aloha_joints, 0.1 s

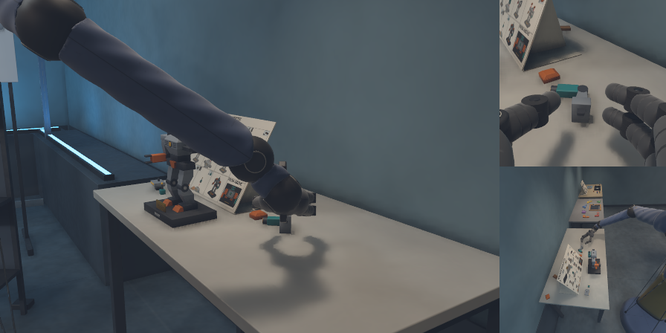R joints 109 137 -136 59 -13 65 135, 31 -1040 89, 93 3 -37, 3 -100 0, 50, tips 0 -37 176, 15 35 178, -15 35 178. Torso joints 858. Base. Camera -1107 -1105 437, 97 13 -21, 13 -99 0
[1.906, 2.389, -2.379, 1.033, -0.232, 1.131, 2.359, 0.33, 0.000, -0.037, 0.176, 0.015, 0.035, 0.178, -0.015, 0.035, 0.178, 0.858, 0.000, 0.000, 0.000]

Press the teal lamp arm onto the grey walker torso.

[1.905, 2.389, -2.379, 1.035, -0.232, 1.131, 2.359, 0.33, 0.000, -0.036, 0.176, 0.015, 0.035, 0.178, -0.015, 0.035, 0.178, 0.858, 0.000, 0.000, 0.000]
